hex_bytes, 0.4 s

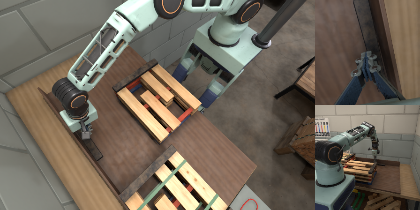R -235 670 174, -13 99 -11, -74 -17 -65, 0. Base. Camera 1535, 8 91 42, 100 -8 0

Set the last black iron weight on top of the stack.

80074E77D800800800FFF800800800
